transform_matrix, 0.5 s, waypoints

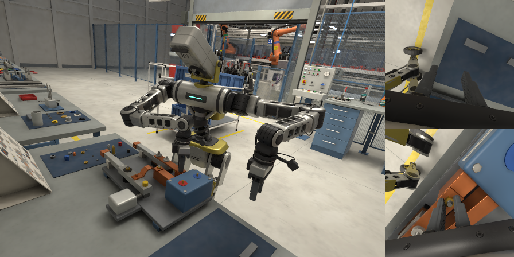R 318 72 101, 0 0 -100, 76 65 0, 16. L 389 413 167, 0 0 -100, 100 -9 0, 45. Base. Camera 1031 489 588, -83 -44 -34, -50 86 10
right matrix: -0.649 0.760 0.000 0.318 0.760 0.649 -0.002 0.072 -0.002 -0.001 -1.000 0.101; gripper: 0.016
left matrix: 0.093 0.996 -0.003 0.389 0.996 -0.093 -0.002 0.413 -0.002 -0.003 -1.000 0.167; gripper: 0.045
base: 0.000 0.000 0.000

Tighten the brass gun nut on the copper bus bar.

right matrix: -0.652 0.759 0.001 0.318 0.759 0.652 -0.002 0.072 -0.002 -0.001 -1.000 0.101; gripper: 0.031
left matrix: 0.091 0.996 -0.004 0.389 0.996 -0.091 0.008 0.413 0.007 -0.005 -1.000 0.168
